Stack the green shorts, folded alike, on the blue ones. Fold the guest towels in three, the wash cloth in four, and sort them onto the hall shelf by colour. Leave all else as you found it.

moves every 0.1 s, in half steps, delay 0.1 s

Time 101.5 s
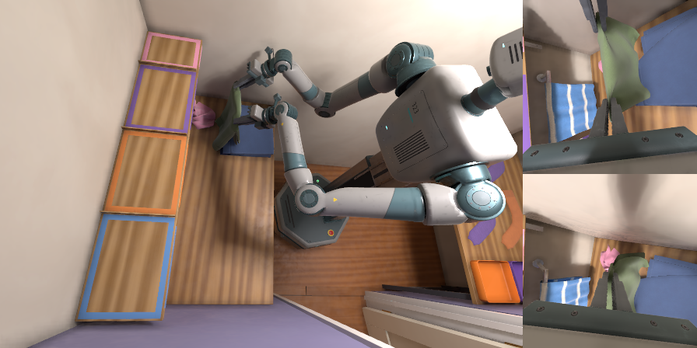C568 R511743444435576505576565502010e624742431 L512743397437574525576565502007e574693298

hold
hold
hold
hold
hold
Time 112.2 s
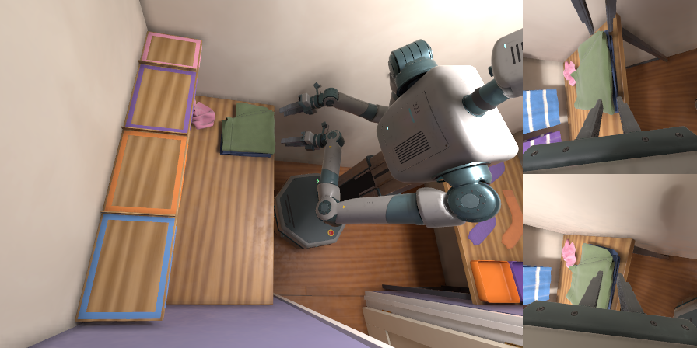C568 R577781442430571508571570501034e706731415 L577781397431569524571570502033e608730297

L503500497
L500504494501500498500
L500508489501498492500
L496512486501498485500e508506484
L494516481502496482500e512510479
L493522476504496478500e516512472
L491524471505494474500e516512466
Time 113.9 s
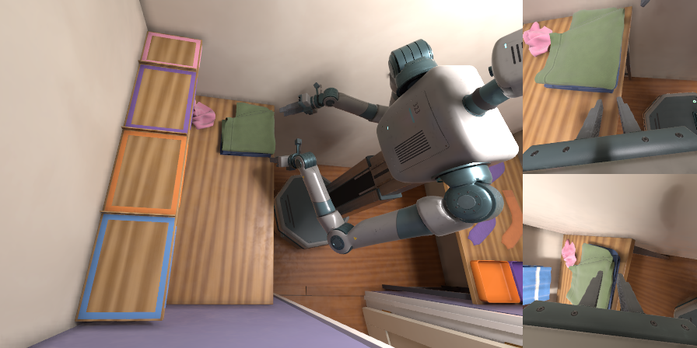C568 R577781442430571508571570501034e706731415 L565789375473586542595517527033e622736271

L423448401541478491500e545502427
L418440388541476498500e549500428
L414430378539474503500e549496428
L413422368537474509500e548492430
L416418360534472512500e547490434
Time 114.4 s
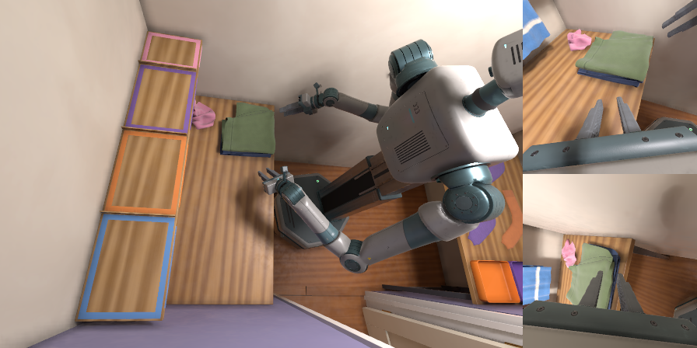C568 R577781442430571508571570501034e706731415 L547777352469571563589499545033e632736254

L420414353531472515500e546488436
L427412351528472518500e544488441
L435410354524474521500e543486445
L445412362520476522500e540486453
L455414370518478521500e534486457
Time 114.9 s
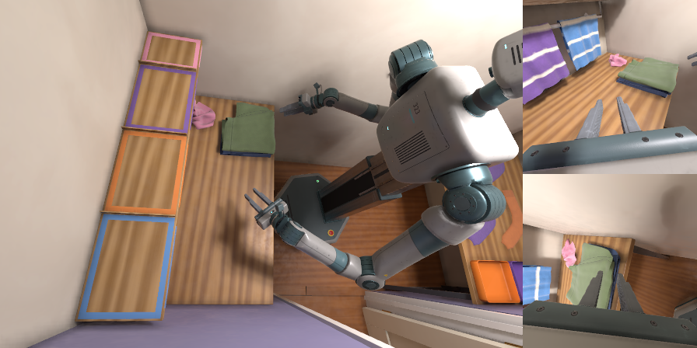C568 R577781442430571508571570501034e706731415 L531760322450553569580496561033e642734239

L464422381515480518500e532486463
L471430396511482517500e526488469
L477440414510484514500
L485452433506488513500
L491466452506490508500
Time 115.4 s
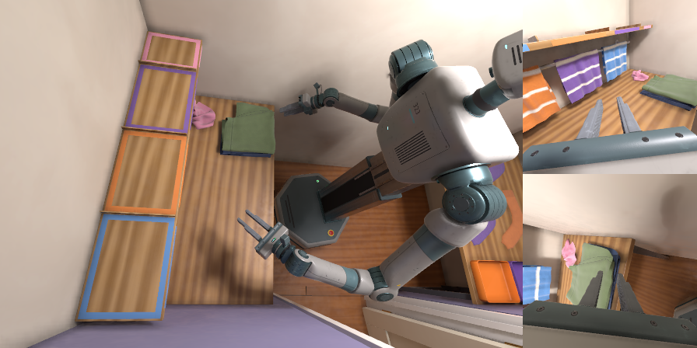C568 R577781442430571508571570502034e706731415 L521741292432535564569499573033e648730231

L495478473
L500490489501498503500
hold
hold
hold
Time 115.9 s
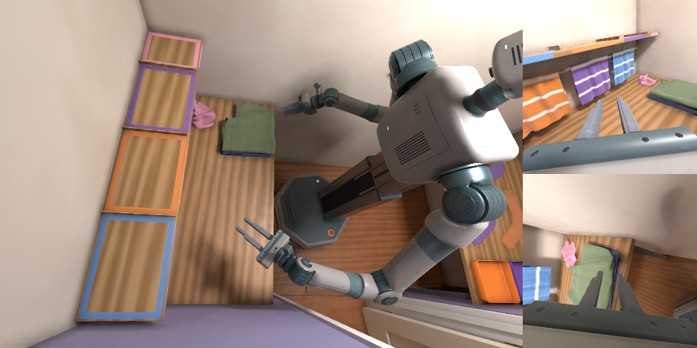C568 R577781442430571509571570501034e706731415 L519736286428531562566500575033e650729229

hold
hold
L501498504
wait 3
R500498500
R493498495501498503500
R480494484501492504500
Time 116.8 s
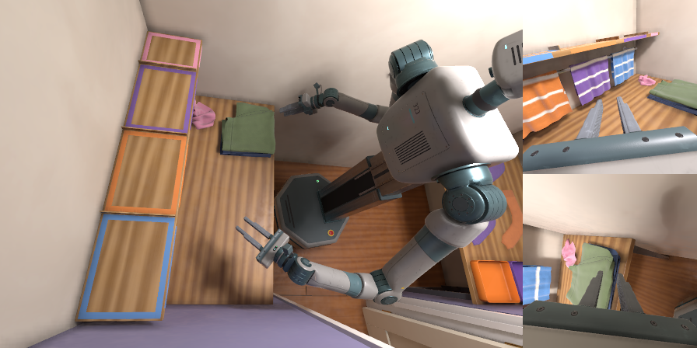C568 R577781442430571509571570502034e706731415 L519736286428531562566500575033e650729229

R461490467502486507500
R440482449503478510500
R418474431504472514500e448526520
R404464413505464517500e436530524
R392454396507458522500e424532528
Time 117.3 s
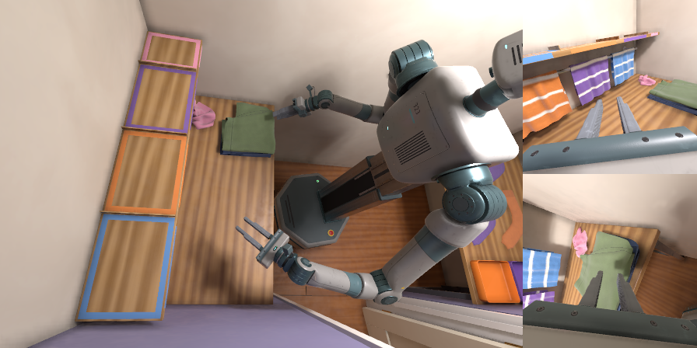C568 R564777431424565499565575513034e700734418 L519736286428531562566500575033e650729229

R387442382510452527500e415532538
R383432368513446530500e404532543
R387420358516442533500e392528547 L504496501
R392412349521440537500e382524552
R403406347524438540500e375518553
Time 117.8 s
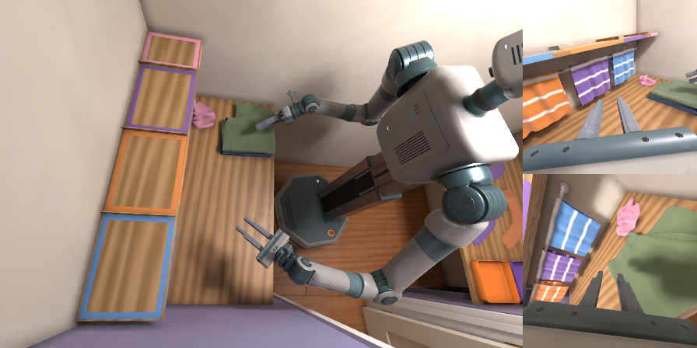C568 R538763402417549473536583542034e680741424 L519736286428531562566500575033e650729229

R417404345526438541500e368510555
R430406350529438544500e363502558
R445408355531440545500e362492560
R460416367533442545500e363482558
R471424379535444546500e366472556
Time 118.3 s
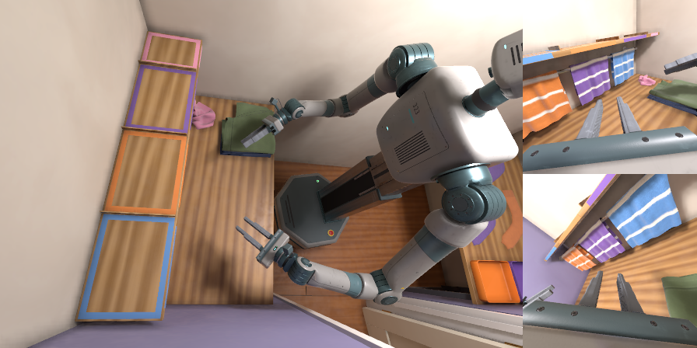C568 R520743368423532444483574566034e651744435 L519736286428531562566500575033e650729229

R480434393535448546500
R488444409535452544500
R495454424534456542500
R498466440533460539500
R500476453530464536500
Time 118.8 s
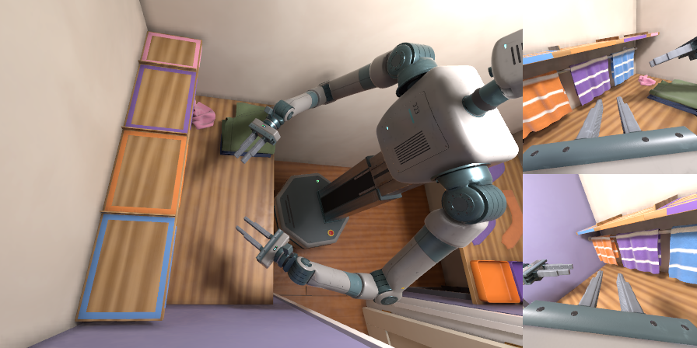C568 R516730346438526426437541567034e623736446 L519736286428531562566500575033e650729229

R499482466529468533500
R498486476526474528500
R498490487523478525500
R492494504520482522500 L499498508
R500504517493504495500 L497498514
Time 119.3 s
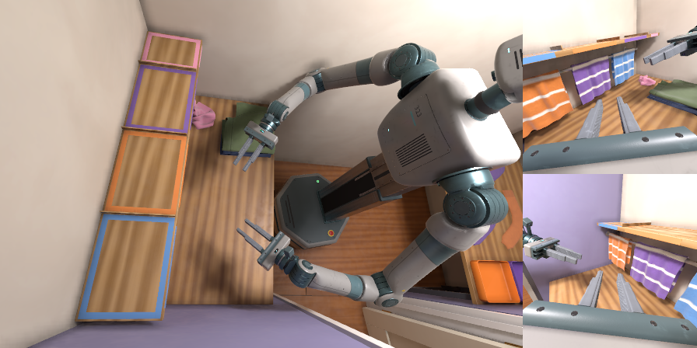C568 R516726337448529420419513557034e607726454 L520736284428530563566500576033e651729228

R501502515495504496500
hold
hold
hold
R504498508
Re502510482
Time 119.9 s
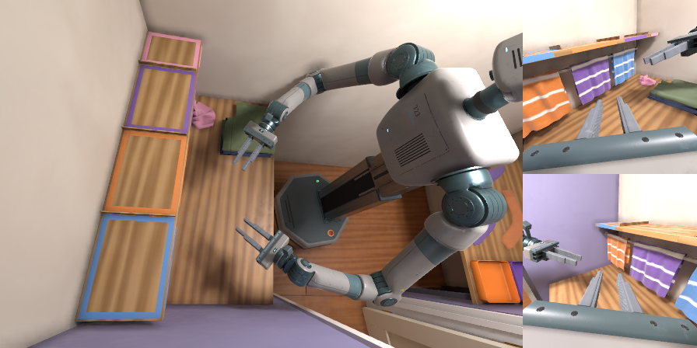C568 R515727338447528420420516558034e608727454 L519737285428531563566500576033e650729229

Re506516477
Re509516475
Re492498497
hold
hold
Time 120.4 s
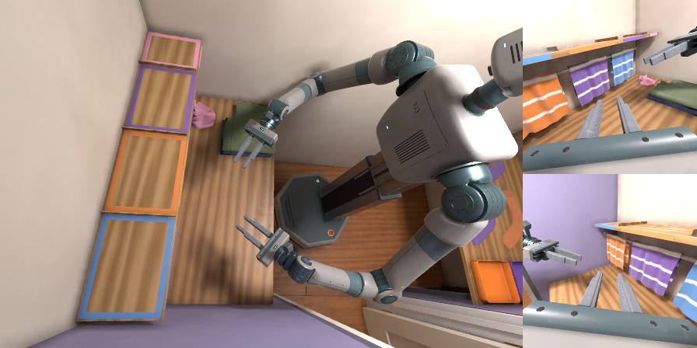C568 R516727340447528420421516559034e610729452 L519736287428531563566500575033e650729229

Re511514481
Re527534454
Re537544437
Re538544429
Re536542423
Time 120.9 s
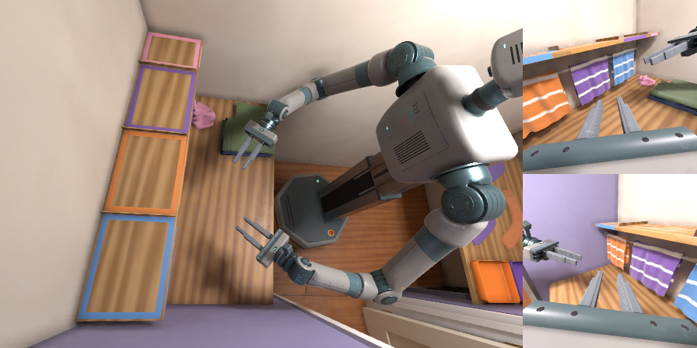C568 R515727339447528420421516558034e613733446 L519736286428531562566500575033e650729229

Re536540417
Re533536412
Re531532407
R501500503e527526412
Re518516438
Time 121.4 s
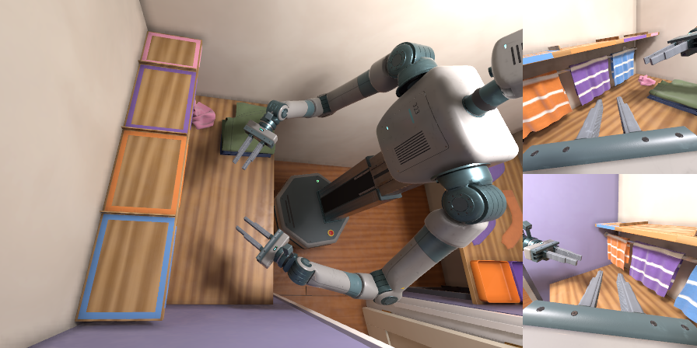C568 R515727339447528420420516558034e621742428 L519736286428531562566500575033e650729229

hold
hold
hold
hold
Le498518529
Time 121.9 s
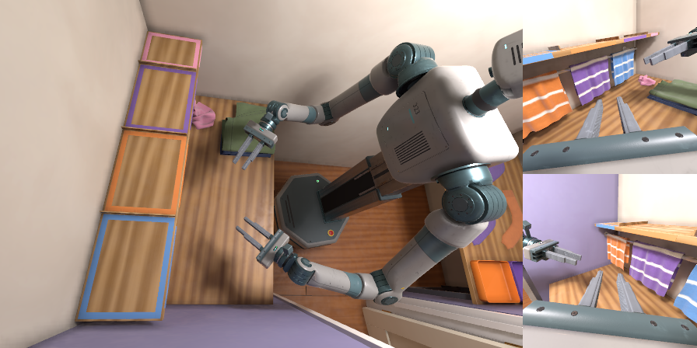C568 R515727339447528420421516559034e623744420 L519736286428531562566500575033e650729229

Le499534557
Le497542575
Le493540580
Le490538583
Le487534585
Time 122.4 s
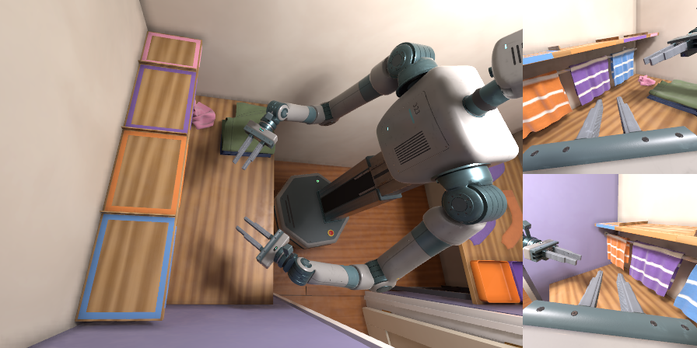C568 R515727339447528420421516559034e623744420 L519736286428531563566500575033e650735240

Le483530585
Le480526586
Le480520574
hold
hold
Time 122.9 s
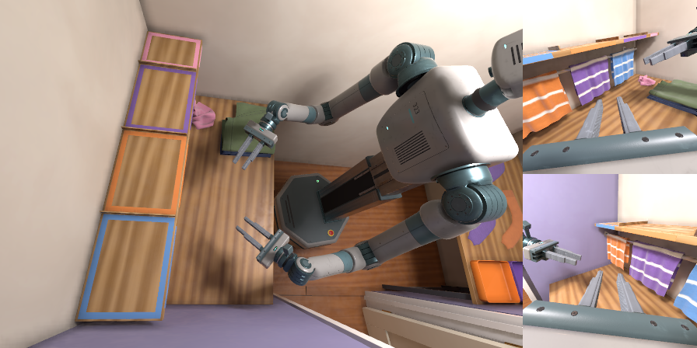C568 R515727339447528420421516559034e623744420 L519736286428530563566500575033e647742259

hold
hold
B506503495
B517508486
B530515476
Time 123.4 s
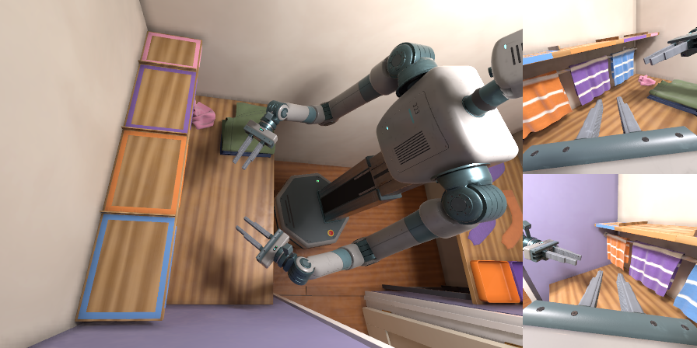C568 R515727339447528420421516559034e623744420 L519736286428531563566500575033e645743260

B540520468
B547523463
B548523462
B544521465
B536517471
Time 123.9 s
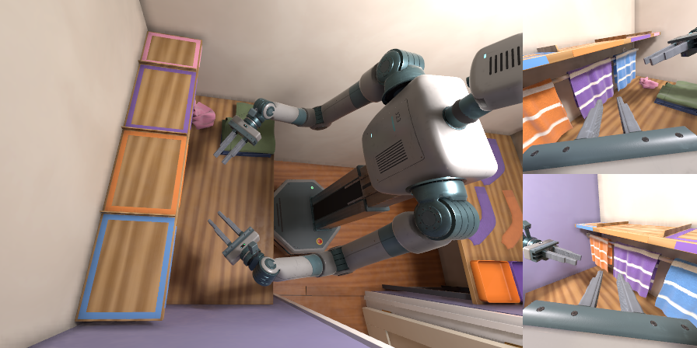C568 R494727345437528427429516568034e611744413 L491737292437531571574500567033e615742251

B524512480
B511505491
hold
hold
hold
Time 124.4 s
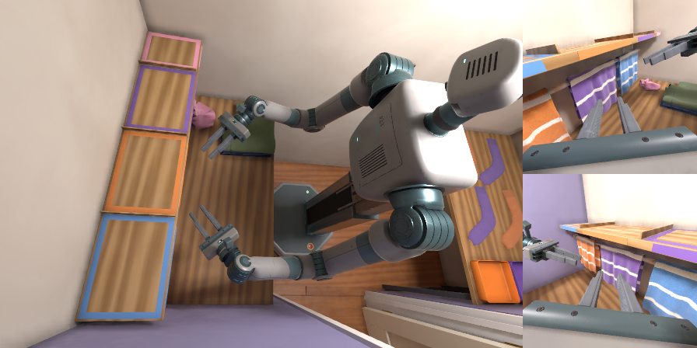C568 R484727349433528431433516572034e606744410 L478736297441531575579500562033e599743248

hold
hold
hold
hold
hold
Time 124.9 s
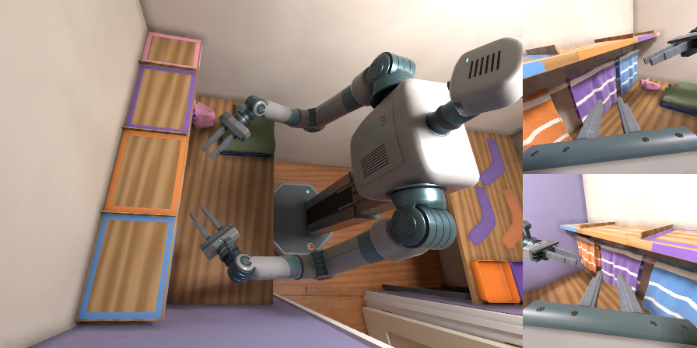C568 R484727349433528431433516572034e606744410 L478737297441531575578500562033e599743248

hold
hold
hold
R494512500502498501504 L494512498500500500504
R487530500504498501503 L489526496498500499503
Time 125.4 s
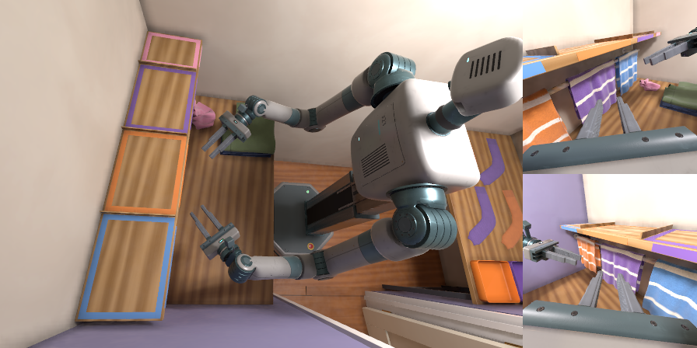C568 R484727349433528431433516572034e606744410 L478736297441531575578500562033e599743248

R477552500506496500500 L481544493497500497500
R468568501508494501500 L474558489497502497500
R463578504510494501500 L469568487495502496500
R461584503510494501503e470492502 L465572485494502498503
R461584503511494500500e467492497 L465570485494500498500
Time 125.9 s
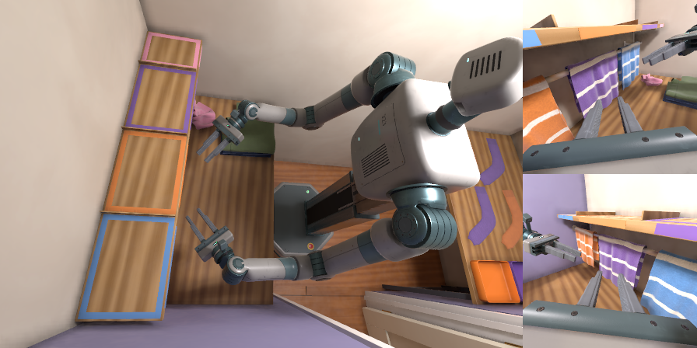C568 R479737349435530430430513571037e602743412 L474745295442533575579500561036e596742247

R461586503511494500500 L465568485495500496505
R463586504511494500500 L464566487495500496500
R463584504510494501504 L464568487495500496500
R461582503510494501500 L465568485495500496500
R461582503510494501500 L465568485495500496504
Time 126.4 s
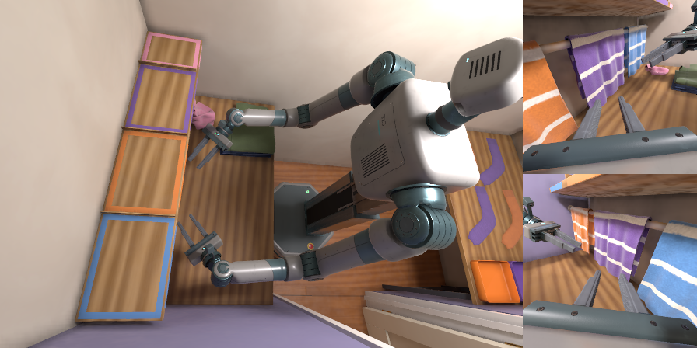C568 R470757350439536430427507568044e594740412 L466761292444537574580500560041e588739248

R461580503511494500500 L466568484494500498500
R465578503511494500500 L469566487494500498500
R472566501511496500500 L474556489495500496500
R478550501508496501505 L480542491495500496500
R489528500 L489522494
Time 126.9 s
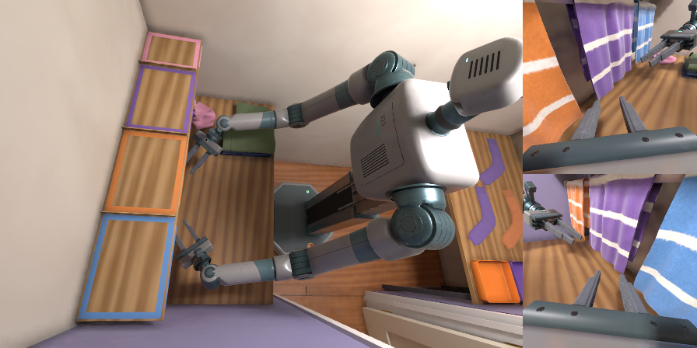C568 R460777350442541429423501564044e583736409 L457779289445540573580500560045e577735249

L497508497
R502500501501502498497
hold
R502498501500500500500
hold
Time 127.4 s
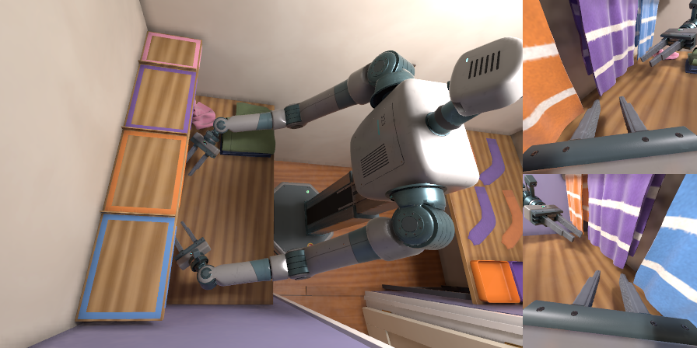C568 R458781350443542430423500563046e580735407 L455782288446542573580500560045e574733249

hold
R502496501
hold
hold
hold
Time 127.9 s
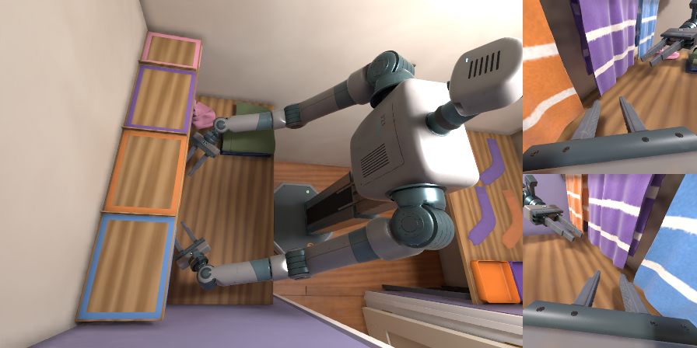C568 R458781350443542430422500563046e580735407 L455782288446542573580500560045e574733249

hold
hold
R501498503 L503498499
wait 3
R493498502 L495498502
R484498503 L490498505
R474498501 L480500508
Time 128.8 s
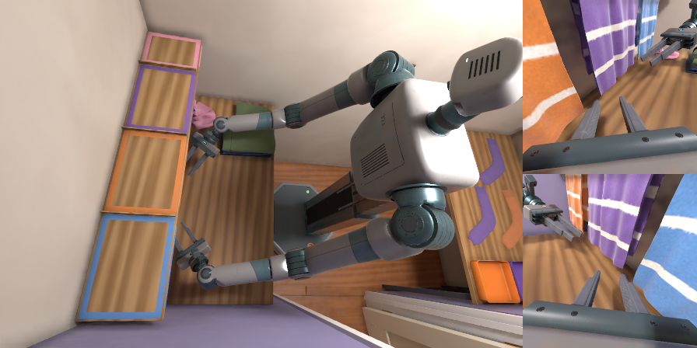C568 R458781351443542430422500563046e580735407 L455782288446542573580500560045e574733249

R468498499 L475502510
R465498496 L472500513
R464498494 L473500516
R467498492 L472498518
R468498489 L472498518
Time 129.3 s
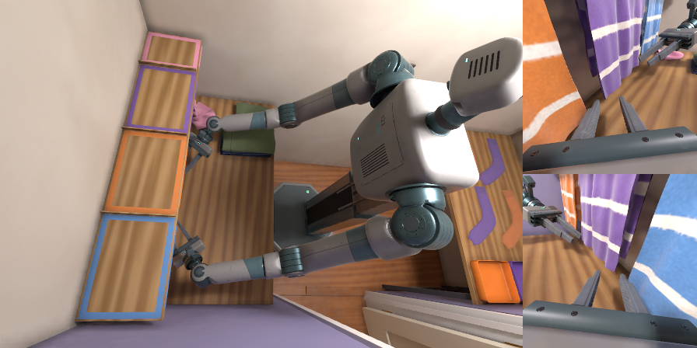C568 R450781350443542429422500563046e571731404 L449783290446542573580500560045e567729252

R471498481 L472498520
R473498475 L473496522
R478498477 L479498524
R483496481 L484496520
R491496488 L493498513
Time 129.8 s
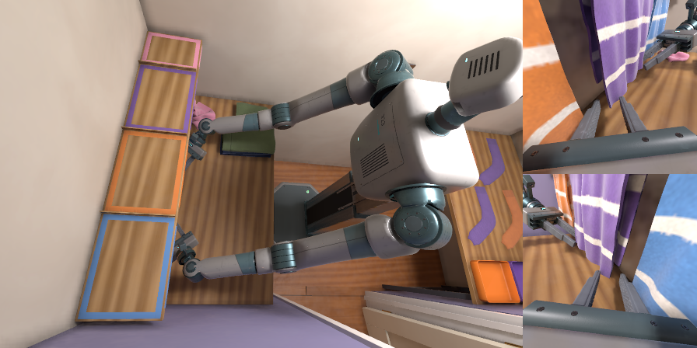C568 R443782346443542429422500563046e563726399 L442783295446542573580500560045e559724255

L498496506
hold
hold
hold
hold
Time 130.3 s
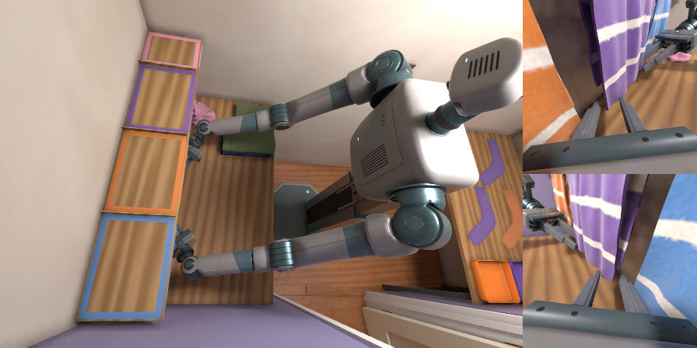C568 R442781344443542430422500563046e561724398 L441783296446542573580500560045e557723257

hold
hold
hold
hold
R508498496502500501493 L509496505499500502493
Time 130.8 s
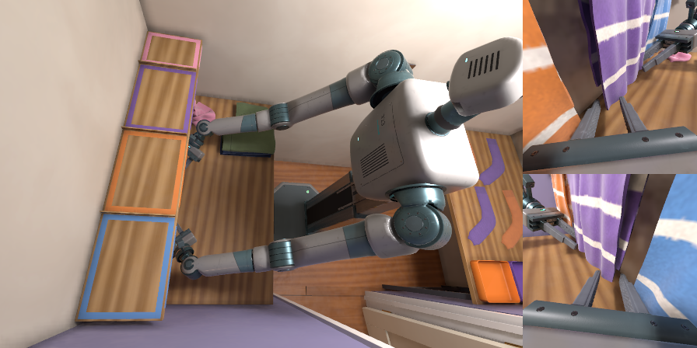C568 R442782344443542430422500563046e561724398 L441783296446542573580500560045e557723257

R512498491500500500485 L512496508499500502485
R514496490500500500500 L513496511
R512494491500500500490 L510494508500500500492
R509496493500500500490 L510496508
R509498493500500500492 L508498507500500500493
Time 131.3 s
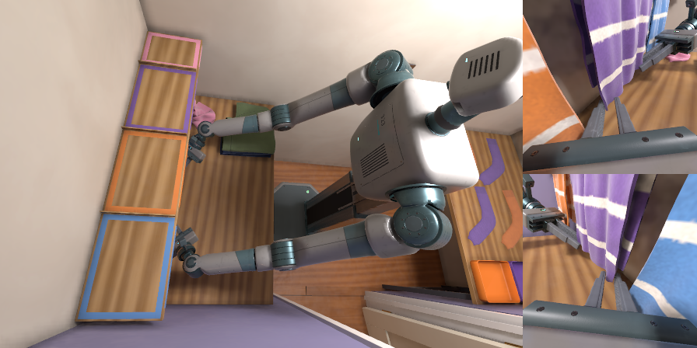C568 R443782343443543430422500563021e563726397 L442783298446542573580501560022e559725257

R509498493 L508498507
R509496493500500500493 L508498507500500500492
R508496494500500500493 L508496507
R508496494500500500504 L508496507500500500503
hold
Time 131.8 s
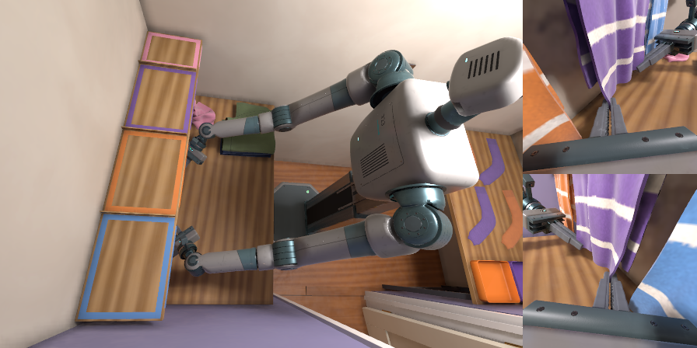C568 R445782341443543430422500563005e564727397 L444783299446542573580500560005e561726258

R502496501 L503498499
L501496498
hold
hold
hold
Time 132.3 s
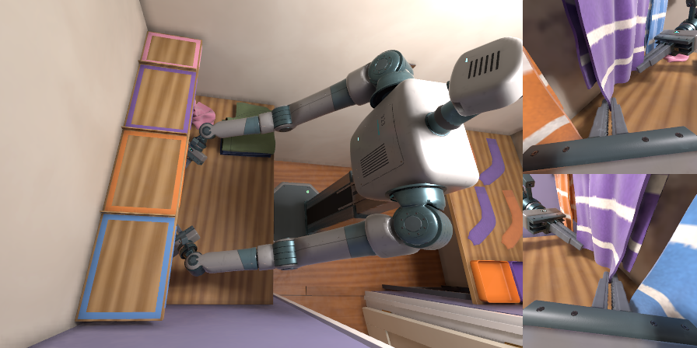C568 R445782341443543430422500563007e565727397 L444783299446542573580500560007e561727258

hold
hold
hold
R502498501500500500495 L502498501500500500495
hold
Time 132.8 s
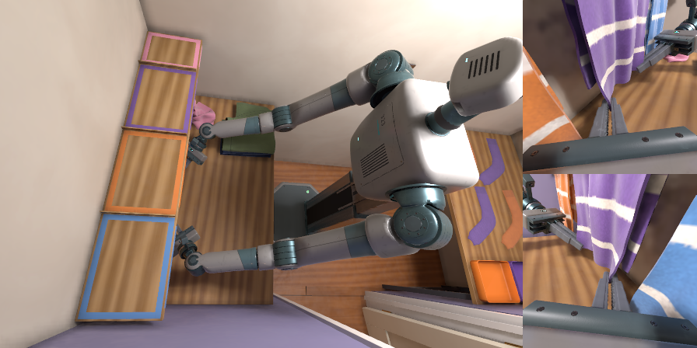C568 R445782341443543430422500563007e565727397 L444783299446542573580500560007e561727258

hold
R504496501
hold
hold
hold
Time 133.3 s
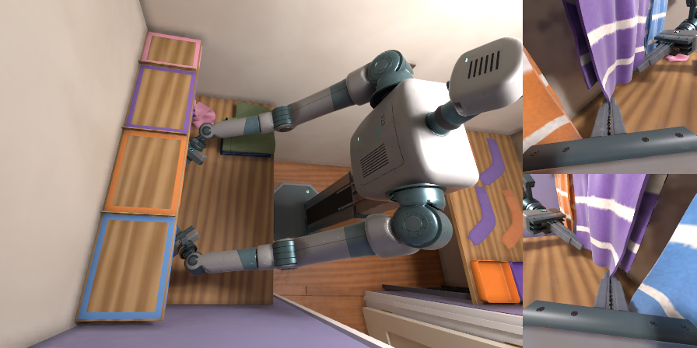C568 R445782341443543430422500563003e564727397 L444783299446542573580500560003e561726258

hold
hold
R504496501 L504494499
R515488501496502499500 L515486499503498499500
R529478502493502495500 L529474497506498496500
R549462505488504492500 L548458496512496491500
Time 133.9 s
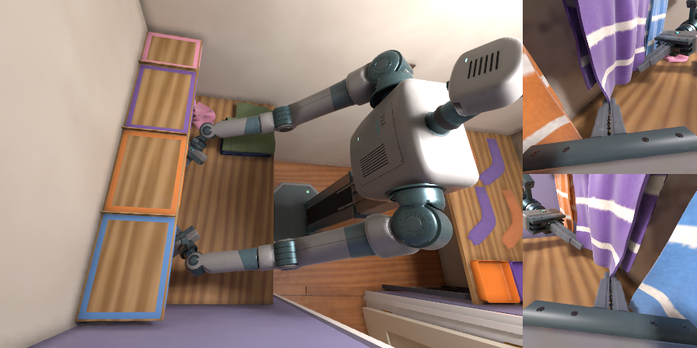C568 R446781341443543430423502563003e565728398 L445782299446542572580499560003e562727257

R564452506484504490500 L561444494517496489500
R573448504482504490500 L572440496519496488500
R575448505481504489500 L574438494519496488500
R575446503477504486500 L575440497522496485500
R575442505476504483500 L576440495523494483500
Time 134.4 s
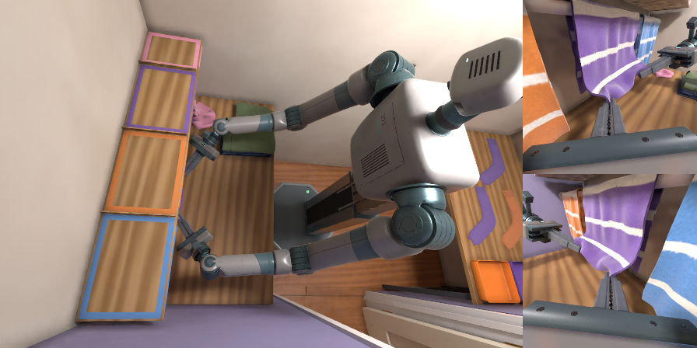C568 R458772342443540428426514565003e580736405 L457771298446539575577487562003e578736253

R575438503475504481500 L577440498526494480500
R575436505473504480500 L579440498526496480500
R575438503471506479500 L577438499527496478500
R575440503471506479500 L576438501527496478500
R575442503473504480500 L573438503527496478500
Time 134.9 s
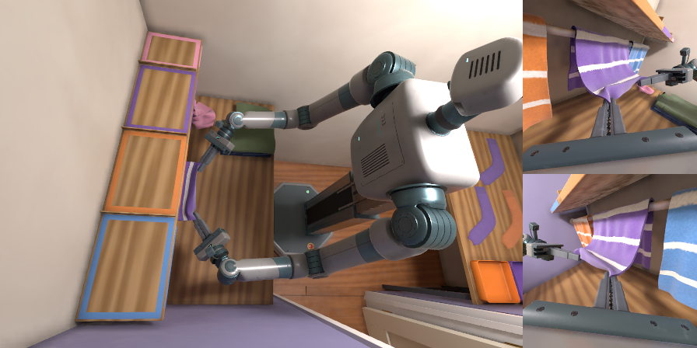C568 R477757343446533423434539564003e595741410 L476757297448533579569461561003e594742250

R575442503473504480500 L575442503527496478500e556514503
R573442503473504480500 L576446501527494478500e557512505
R573444503474506478500 L577448499527494478500e559512506
R577448504474506478500 L577450498525496477500e559510502
R582452503474504476500 L577452498523496476500e555508500
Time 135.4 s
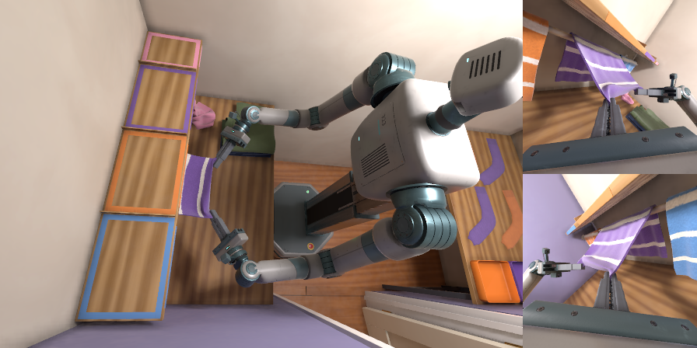C568 R493744344447526419445562556003e610744413 L493744298450525583557438554003e608745250

R583456504476502477500 L579454498521496476500e556506498
R583458506477502475500e564504499 L579456498522496474500e558504499
R583458506479504476500 L581456499522498474500e560502498
R585458507477504475500 L584458498522498474500e562500499
R587460505477504475500 L584458496521496476500e566498500
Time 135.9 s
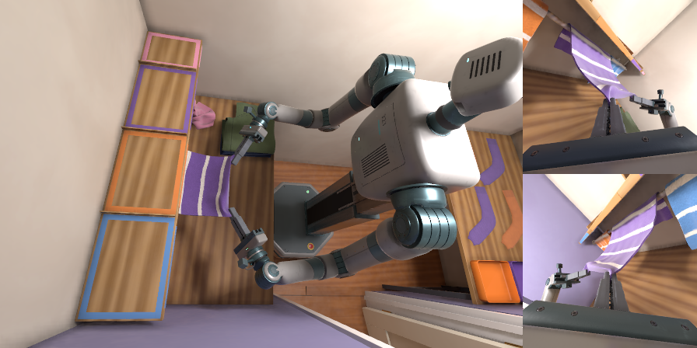C568 R512735344450522417460580545003e624745413 L511735298453521585542420543003e622746249

R587462505477502475500 L587460495521496476500e570498501
R586464503479502476500 L589462495521496476500e574496501
R583466504479504476500 L589464495522496474500e576492501
R583466504479504476500 L589464495522496474500e577490504
R583468506478504477500 L584464496521496476500e576486506
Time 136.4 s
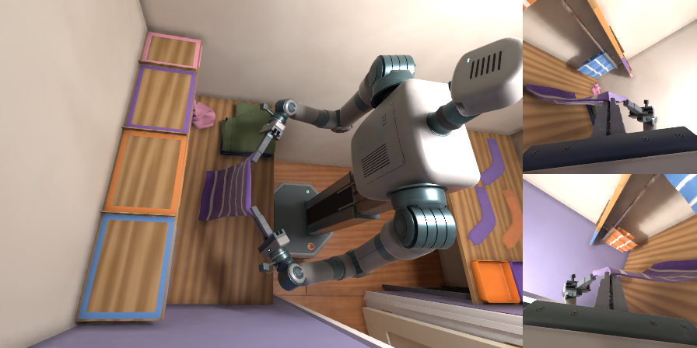C568 R531726344452518414479593531003e641745412 L530726298454517587523407530003e638745250

R572474506481504481500 L573472496518496479500e566488506
R557482505484502484500 L556478497514498484500e554488504
R532490505 L534488495e531492502
hold
hold
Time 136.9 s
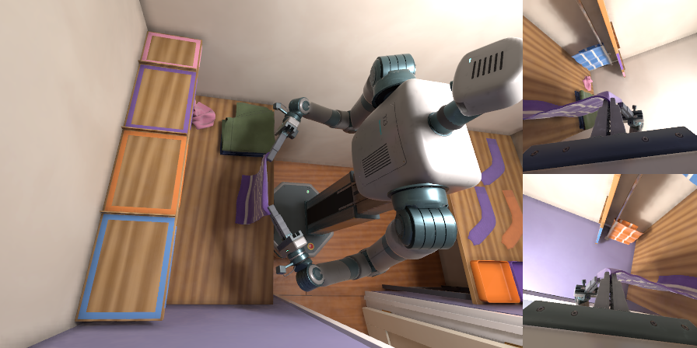C568 R544722345453514413491597521003e655742411 L544721298456514589510403520003e651743251

R498500506
hold
hold
hold
L499500496
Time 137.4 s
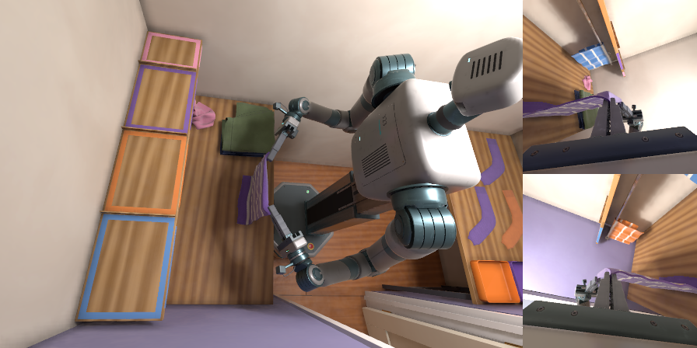C568 R544722345453514413491598520003e655742412 L544721298456513589510403520003e652743251

hold
hold
hold
hold
hold
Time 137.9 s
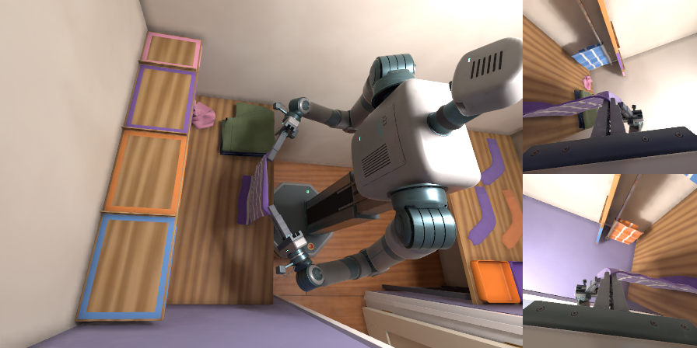C568 R544722345453514413491598520003e655742412 L544721299456513589510403520003e652743251

hold
hold
hold
hold
hold
